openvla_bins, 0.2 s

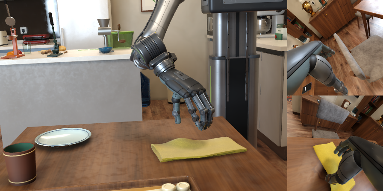R 142 75 1027, 10 96 25, 79 8 -61, 77, tips 18 8 148, 25 103 149, 5 103 149, -15 103 145, -33 106 130. L 756 -55 923, 5 98 21, -5 -21 98, 114, tips 18 13 147, 25 -124 148, 5 -124 149, -15 -125 145, -33 -123 122. Camera 368, -4 -98 -21

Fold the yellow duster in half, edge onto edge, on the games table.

116 129 136 132 155 133 173 128 128 128 128 128 128 128 128 128 128 128 128 128 128 128 128 128 128 128 128 128 255 128 128 128 128 128 128 128 128 128 128 128 128 128 128 128
